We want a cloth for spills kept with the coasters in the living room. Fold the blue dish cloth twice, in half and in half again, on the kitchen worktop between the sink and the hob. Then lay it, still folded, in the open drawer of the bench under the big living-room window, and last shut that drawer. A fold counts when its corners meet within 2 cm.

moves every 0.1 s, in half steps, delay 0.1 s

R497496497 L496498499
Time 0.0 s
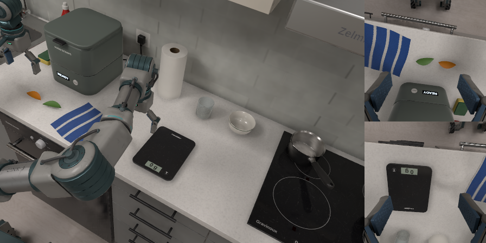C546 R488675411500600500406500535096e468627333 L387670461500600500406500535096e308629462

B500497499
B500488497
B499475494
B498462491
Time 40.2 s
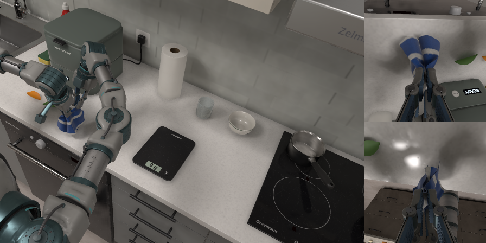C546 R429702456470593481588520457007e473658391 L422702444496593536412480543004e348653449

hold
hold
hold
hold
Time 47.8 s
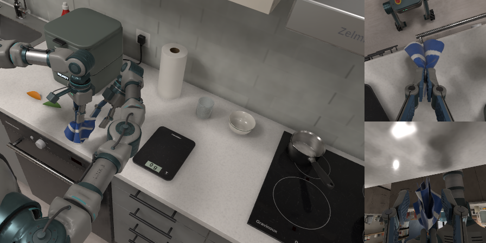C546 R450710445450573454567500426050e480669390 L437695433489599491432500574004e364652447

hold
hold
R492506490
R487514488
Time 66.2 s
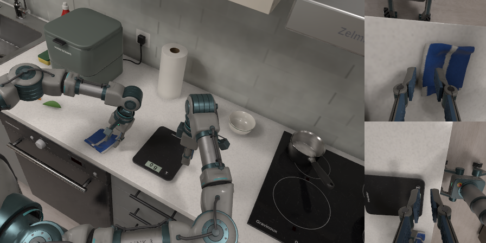C546 R529687392499600500465499406016e535652315 L464722433469595494415475546030e401659431

hold
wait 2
L500506500500502497495
L506514503498506496500
L506516503497506497500
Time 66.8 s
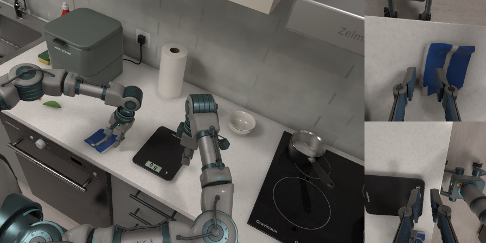C546 R529687392499600500465499406016e535652315 L465724434470595494415476547025e402661431

L502514504498504496500
L499510504495502490500
L494508503492502485500
L493504502489500482500
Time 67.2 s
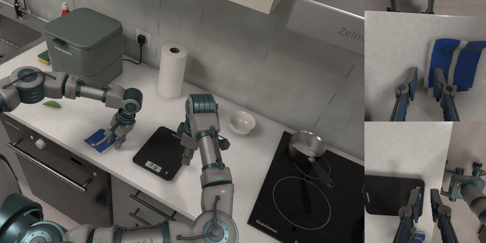C546 R529687392499600500465499406016e535652315 L466727434475596492415482550025e399663433

L493502502489500482500
L494500500492500488500
hold
hold
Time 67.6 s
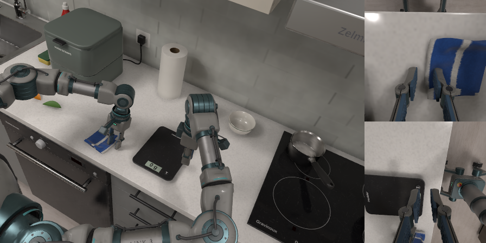C546 R529687392499600500465499406016e535652315 L465728435485598486414494551025e394664436

hold
L496498499500500500484
L494498500
L494498500
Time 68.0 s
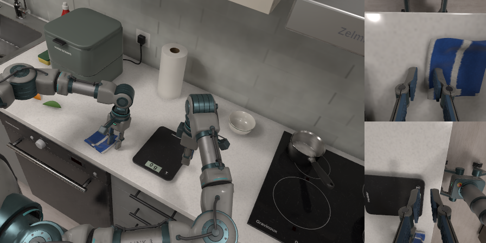C546 R529687392499600500465499406016e535652315 L465728435485598486414494551016e394664436

hold
hold
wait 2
L496490499504500501500
L497482497508500500500
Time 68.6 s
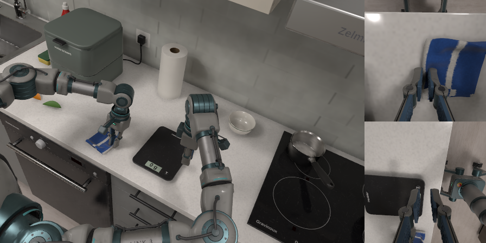C546 R529687392499600500465499406016e535652315 L465728435485598486414494551009e394663436

L497484497
hold
hold
hold
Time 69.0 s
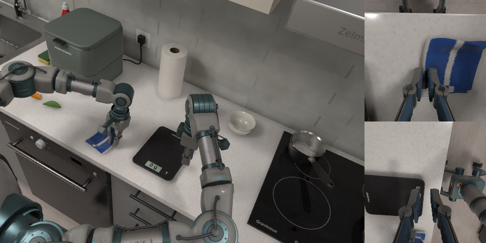C546 R529687392499600500465499406016e535652315 L465726435485598490414492551008e393662437

L501498496509500505522
L505498491519502509500
L504502493516502506500
L500508494508500500500
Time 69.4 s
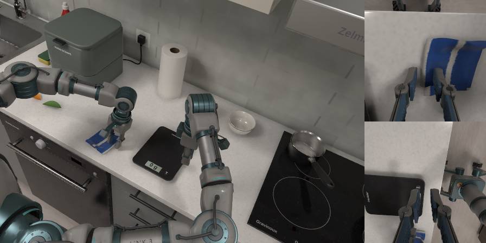C546 R529687392499600500465499406016e535652315 L466726434480598498415484550030e397661434

L496510499500500494500
L493506502495500490500e493502507
L493502502495500490500
L494502500497500492500
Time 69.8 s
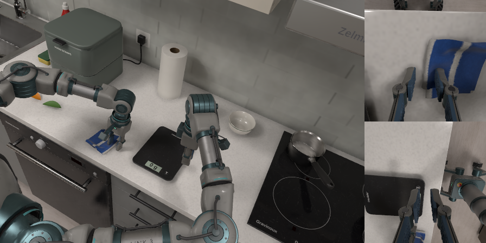C546 R529687392499600500465499406016e535652315 L466728434486599497414489550030e394661436

L496502499497500494500
hold
hold
L496500499500500503484
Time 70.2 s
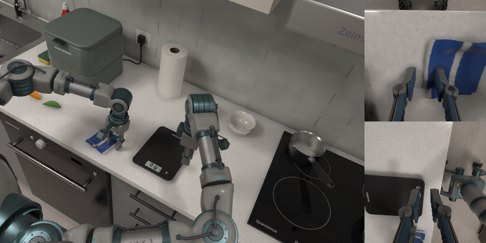C546 R529687392499600500465499406016e535652315 L466728434488599496414492550030e392661437

L496500499502500504500
L494502500
hold
hold
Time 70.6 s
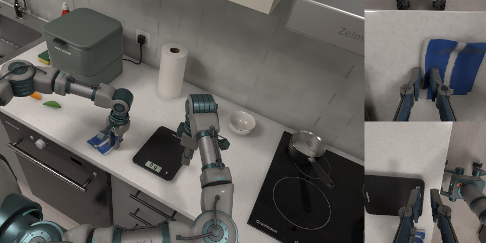C546 R529687392499600500465499406016e535652315 L466728434486599497414490550015e393661437

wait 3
L496500499500500500493
L496500499500500500493
L497500500500500500494
L497500500
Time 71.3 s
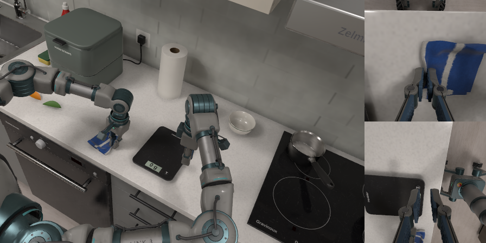C546 R529687392499600500465499406016e535652315 L466728434486599497414490550004e393661436

hold
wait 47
L493488502500500503500
L489474503
L487458505503500503495
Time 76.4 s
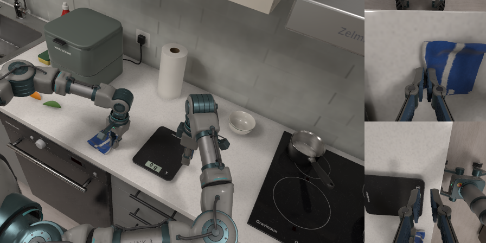C546 R529687392499600500465499406016e535652315 L465727435485599497414489550003e393660437

L482448508503500506500
L479446508502500504500
L478446510
L476448511
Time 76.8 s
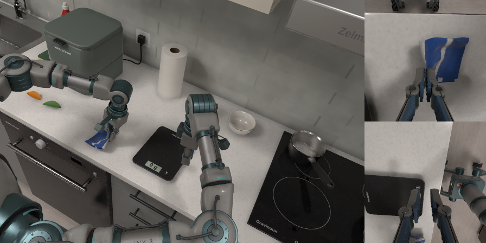C546 R529687392499600500465499406016e535652315 L462717436483599499415486550002e390654438

L478448510
L479446508e489474501
L482444508499500499500e484468499
L482446508498500496500
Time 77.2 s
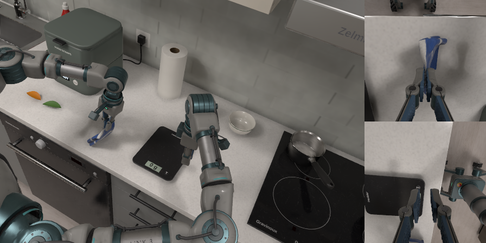C546 R529687392499600500465499406016e535652315 L458705439483599499415486550002e386647439

L483448506497500494500
L485456505
L489468503499500499500
L493482502
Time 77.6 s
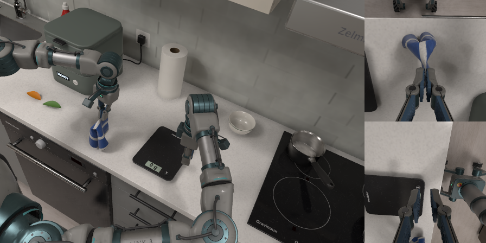C546 R529687392499600500465499406016e535652315 L455696440486599497414489550002e382644440

hold
hold
hold
hold
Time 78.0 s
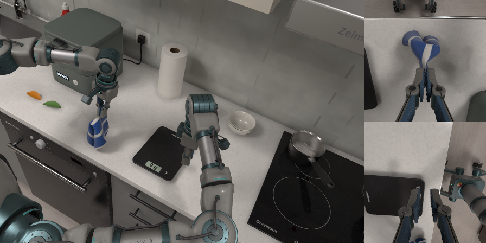C546 R529687392499600500465499406016e535652315 L455694441486599497414489550002e382643439

hold
hold
hold
hold
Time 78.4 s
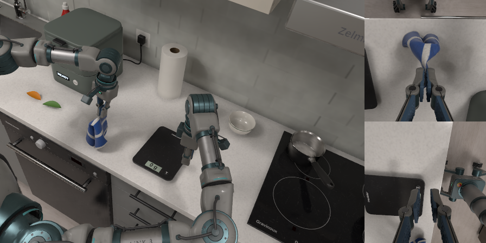C546 R529687392499600500465499406016e535652315 L455694441486599497414489550002e382643439

hold
hold
hold
R485498513500496503539 L491488498496504499500
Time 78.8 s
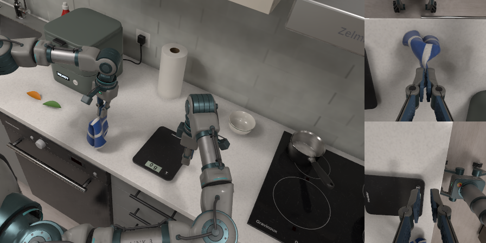C546 R529687392499600500465499406016e535652315 L455694441486599497414489550002e382643440

R470500533500490508500 L487480499493508499500
R459502552501484517500e493494553 L480476501490512499500
R449504562501480520500 L475480501489516501500
R445502566501480520500 L480486501489518503500
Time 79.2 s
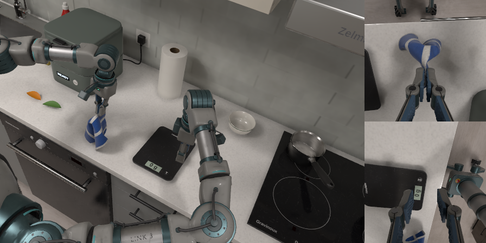C546 R523688400490600499474497404055e534651325 L452691441486599492418493557002e379643441

R445504566502480521500 L489492498490518508500
R446504565502478521500 L491496498491518510500e528494487
R446504565502478521500 L493496496492518512500e526484483
R446504565502480521500 L491494498493518510500e525488485
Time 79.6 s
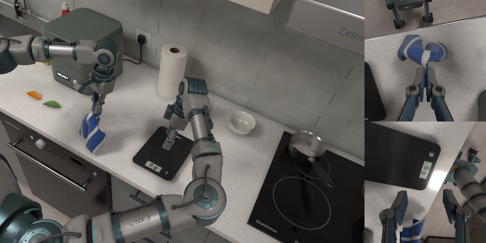C546 R511689415475597497490494401055e530653340 L450690441479597487427493568002e382641439

R445504566502480521500 L491496498493518510500e525492485
R445504566504480520500 L490496499493518510500e523490483
R445504563504480520500 L490496499493518510500e525488482
R449502559502478521500 L490496499492518509500e525488482
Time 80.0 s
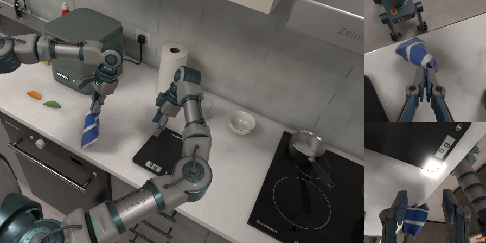C546 R500691430461592493507495400055e521655357 L449690441470594485437492577002e386639436

R453502555502478521500 L491494498492518509500e526488480
R458504543502480521500 L491496498493518510500e524492479
R460504532502482521500 L491496498493518510500e527492479
R455508526500490524500 L491496498493518510500e527494479
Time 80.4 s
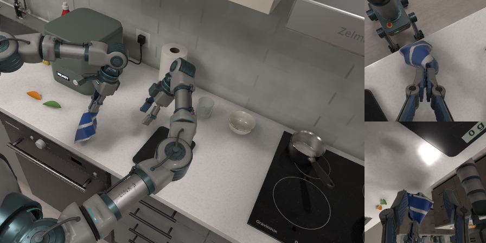C546 R491692441448584486523498403055e510658370 L448689441461591485449493586002e390635432

R447512525497500527500 L490496499492518509500e525502485
R440520518494504527500 L489498498492518509500
R437522510494506527500 L490498499493518510500e523508486
R438526500494506527500 L490496499493520510500e527502482
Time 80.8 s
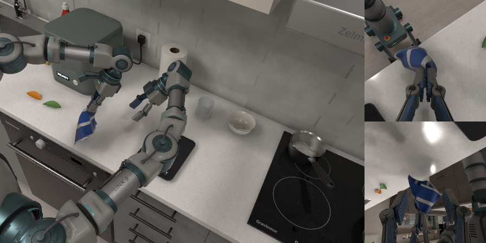C546 R480696446432571483525500403055e504665376 L446689441452587485461495592002e394635429

R444522493494506530500 L490494496493520510500e523504483
R448520488494506530500 L490496496493518510500e522506485
R453520489494506527500 L490498499493516510500e523502481
R461514492495504523500 L492498500493514507500e522500482
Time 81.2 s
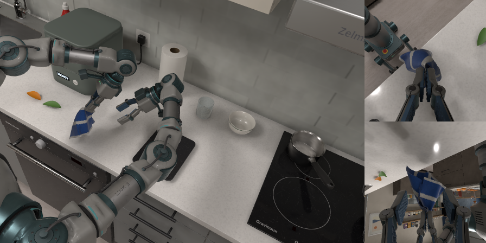C546 R468701445418554483520500402055e506676374 L445689441444582487475498597002e398634426

R471510493495502517500 L493498499496512504500
R484504496498502509500 Le511502491
R491500498
L496498499500500500500
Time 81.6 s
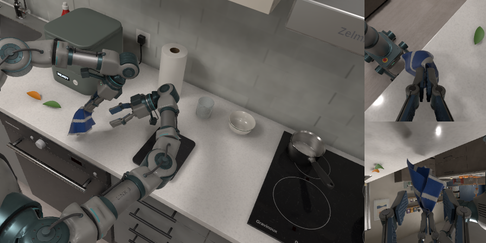C546 R464703445412545483519499402055e506680373 L444689441441580489481499598002e400633424

R497496497
hold
hold
L494498497
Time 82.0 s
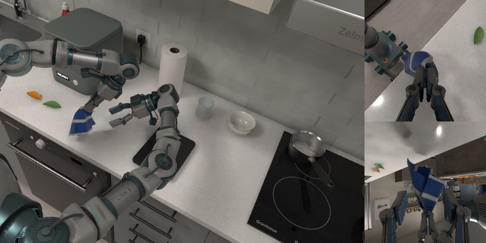C546 R464703445412545483519499402055e506680373 L444689441440580489481499598002e400633424

R496498496
hold
hold
hold
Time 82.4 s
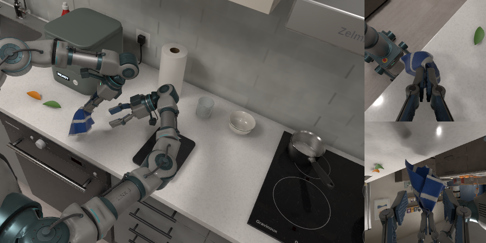C546 R463704444412545483519499402055e506680373 L444689441440580489481499598002e399633424

R499494499 L494494497500500494500
R501490499500500503500 L493490499502500486500
R503486500 L490484499503500479500
R504484498500500503500 L490480499504500474500
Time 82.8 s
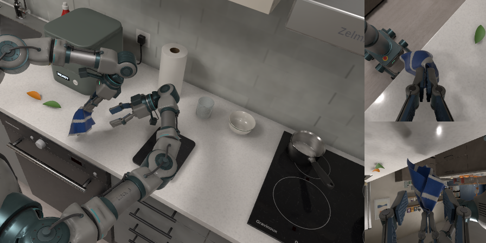C546 R464703445412544483519500402055e505679374 L443688441446584490481499598002e394629426

R506482500500500503500 L490478499506500473500
R506482500499500504500 L490480499504500474500
R506482500499500504500 L490480499503500473500e450472511
R506482500500500503500 L492480500503500473500
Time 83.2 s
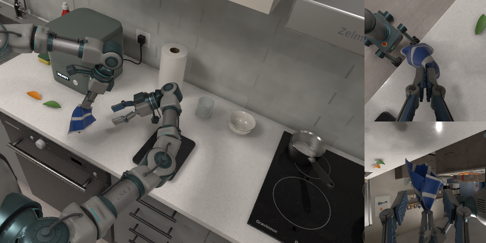C546 R466700445411541483519499402055e504678375 L442684441463593494482499598002e382621429

R507482498500500503500 L492478500504500471500
R507482498499500504500 L490480499504500471500
R507484498 L490478499504500471500
R506484500500500503500 L490478499504500474500
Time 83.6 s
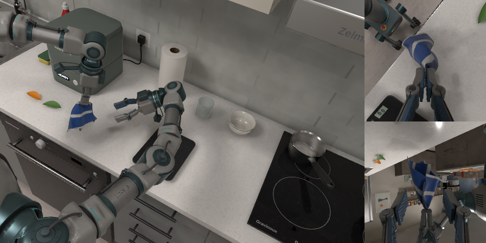C546 R469696446409539483518500402055e503676376 L441681441483599497482500598002e369616431

R506482500499500504500 L492478500504500474500
R507482498 L492480500504500474500
R506486497500500503500 L493484499503500479500
R501490496 L494488497501500484500
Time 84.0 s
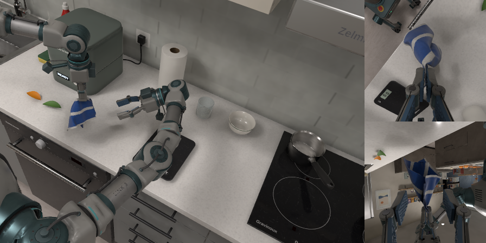C546 R471693447409537483518499402055e501675378 L439677441502600501481499598002e357615432

R498494496 L497490497500500492500
R498494496 L499494499
hold
hold
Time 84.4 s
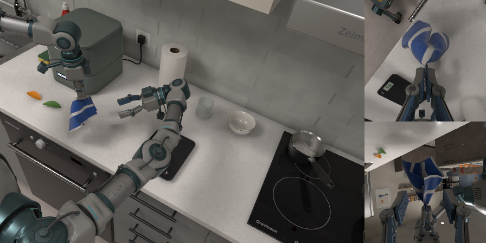C546 R471693447408536483519500402055e501674378 L439676441508600501481500598002e355615433

hold
hold
R498498493
L501498499
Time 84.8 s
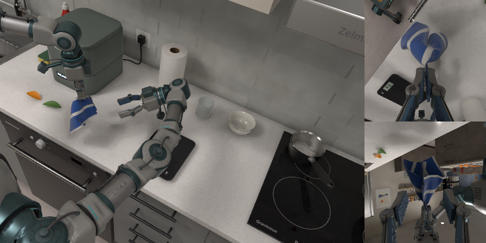C546 R471693447408536483519500402055e501674378 L439676441508600501481500598002e355615433

hold
hold
hold
hold
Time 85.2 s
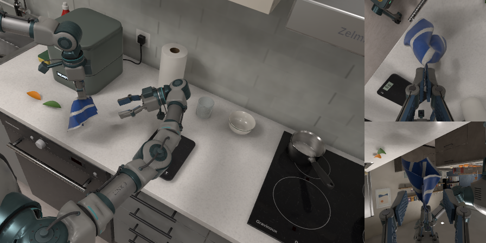C546 R472693447408536483519500402055e501675378 L439676441508600501481500598002e355615433

hold
hold
hold
hold
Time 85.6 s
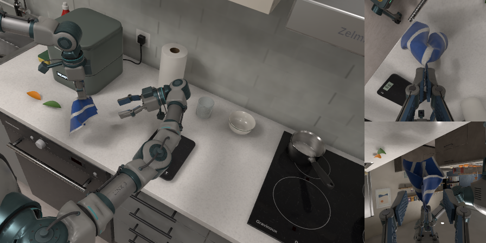C546 R471693447408536483519500402055e501675378 L439676441508600501481500598002e355615433

hold
hold
hold
hold
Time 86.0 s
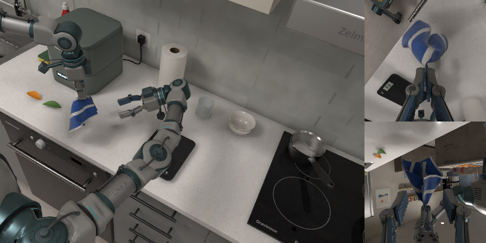C546 R471693447408536483519500402055e501675378 L439676441508600501481500598002e355615433

hold
hold
hold
hold
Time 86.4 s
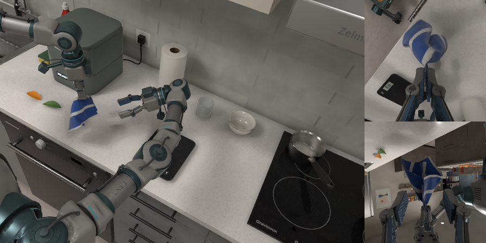C546 R471693447408536483519500402055e501675378 L439676441508600501481500598002e355615433

hold
hold
hold
hold
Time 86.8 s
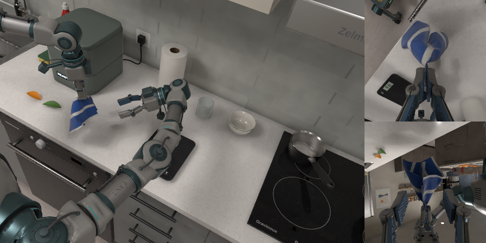C546 R471693447408536483519500402055e501675378 L439676441508600501481500598002e355615433

hold
hold
hold
hold
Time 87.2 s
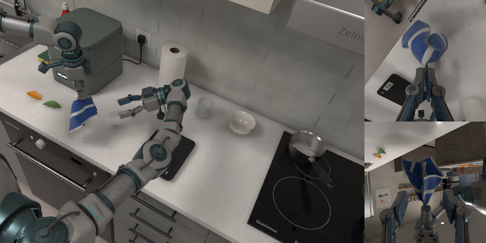C546 R471693447408536483519500402055e501675378 L439676441508600501481500598002e355615433

hold
hold
hold
hold
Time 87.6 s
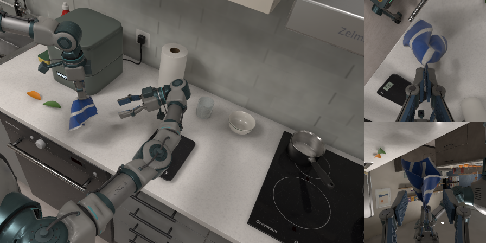C546 R471693447408536483519500402055e501675378 L439676441508600501481500598002e355615433

hold
hold
hold
hold
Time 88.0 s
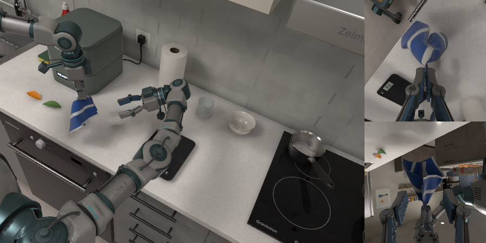C546 R471693447408536483519500402055e501675378 L439676441508600501481500598002e355615433

hold
hold
hold
hold
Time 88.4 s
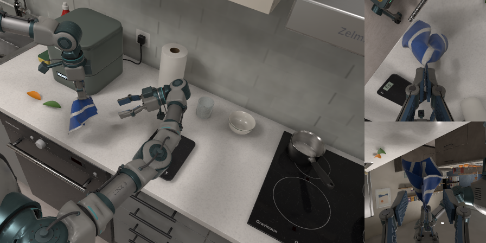C546 R471693447408536483519500402055e501675378 L439676441508600501481500598002e355615433

hold
hold
R491502495500500500481
R484510494
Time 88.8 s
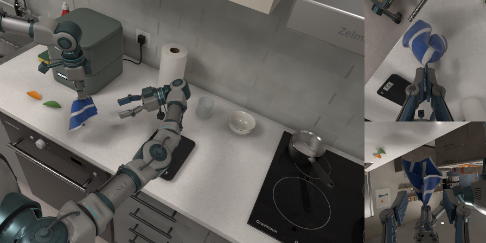C546 R471693447408536483519500402055e501675378 L439676441508600501481500598002e355615433

R478516494
R476520497
R473524497
R473522497e493510505
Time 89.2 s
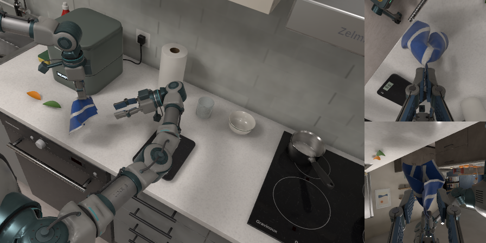C546 R467697446408536482519500402036e502679377 L439676441508600501481500598002e355615433

R479518497e493504507
R484510496
R490504496
hold
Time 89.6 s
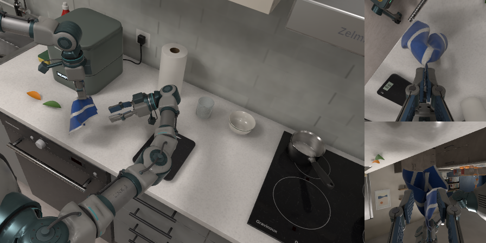C546 R463701446408536482519500402036e502680376 L439676441508600501481500598002e355615433

hold
hold
hold
hold
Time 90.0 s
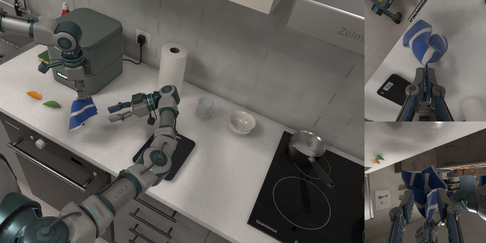C546 R463701447408536483519500402036e502680376 L439676441508600501481500598002e355615433

R500496497
hold
hold
hold
